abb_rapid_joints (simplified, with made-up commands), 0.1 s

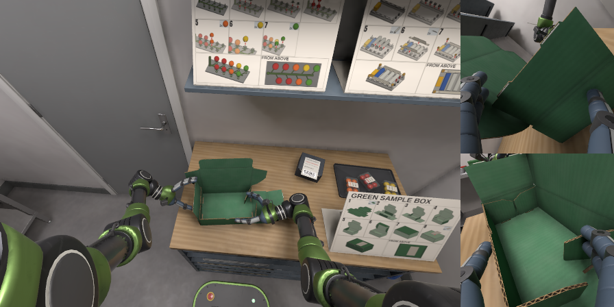R joints 4 9 54 65 -106 -17, 468 -26 950, 31 88 -35, 93 -35 -6, 119, tips 0 -69 146, 12 65 147, -12 68 146. L joints 25 22 43 39 -108 -94, 486 195 998, 12 -99 -1, -58 -6 -81, 126, tips 0 77 145, 12 -73 147, -12 -73 147. Torso joints 835. Base. Head 5 53. Camera 103 8 1832, 60 5 -80, 8 -100 0
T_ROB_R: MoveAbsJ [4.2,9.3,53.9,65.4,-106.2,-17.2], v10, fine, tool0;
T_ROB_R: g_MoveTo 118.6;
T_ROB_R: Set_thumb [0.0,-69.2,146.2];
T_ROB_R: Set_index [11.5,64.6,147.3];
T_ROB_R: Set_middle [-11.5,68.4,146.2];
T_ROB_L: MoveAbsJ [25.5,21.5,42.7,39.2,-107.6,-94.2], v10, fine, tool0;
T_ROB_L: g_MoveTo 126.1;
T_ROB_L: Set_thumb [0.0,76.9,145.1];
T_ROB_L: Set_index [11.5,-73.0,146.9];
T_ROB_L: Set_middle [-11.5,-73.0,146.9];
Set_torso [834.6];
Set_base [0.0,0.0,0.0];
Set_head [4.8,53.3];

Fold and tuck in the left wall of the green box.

T_ROB_R: MoveAbsJ [4.1,11.1,49.3,65.8,-106.7,-15.7], v200, fine, tool0;
T_ROB_R: g_MoveTo 103.6;
T_ROB_R: Set_thumb [0.0,-64.5,147.6];
T_ROB_R: Set_index [11.5,63.6,147.7];
T_ROB_R: Set_middle [-11.5,63.3,147.8];
T_ROB_L: MoveAbsJ [27.1,10.9,60.7,42.7,-102.3,-104.1], v800, fine, tool0;
T_ROB_L: g_MoveTo 120.5;
T_ROB_L: Set_thumb [0.0,68.2,148.1];
T_ROB_L: Set_index [11.5,-70.1,148.4];
T_ROB_L: Set_middle [-11.5,-69.2,148.4];
Set_torso [833.7];
Set_base [0.0,-0.1,0.0];
